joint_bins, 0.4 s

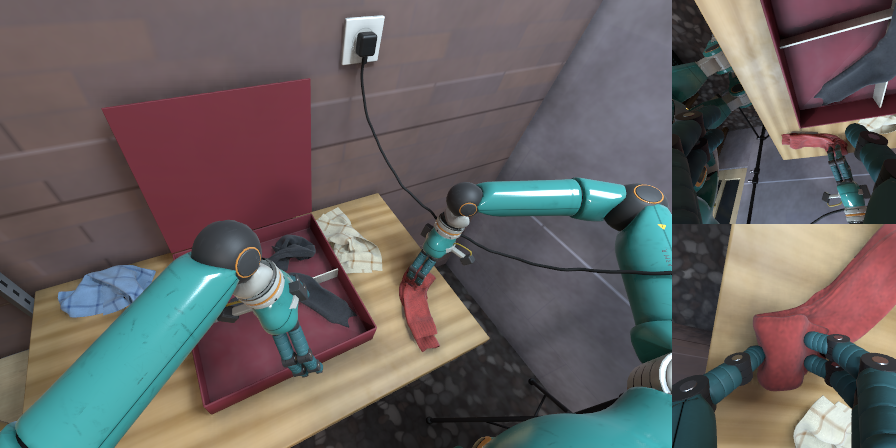R joints 120 72 -87 106 105 -72 -54, 509 -158 766, -6 17 -98, -37 91 18, 34, tips 0 -25 145, 12 25 146, -12 25 146. L joints 126 91 -71 116 128 -85 -141, 425 189 932, -12 -36 -93, 95 -30 0, 110, tips 0 64 146, 12 -63 147, -12 -63 147. Torso joints 301. Base. Camera 224 278 1447, 56 -34 -75, -43 -90 8

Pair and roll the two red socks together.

151 108 111 139 101 106 167 44 128 130 128 128 125 128 128 124 128 129 128 128 128 128 127 128 222 128 128 128 128 128 128 128 128 128 127 128 128 128
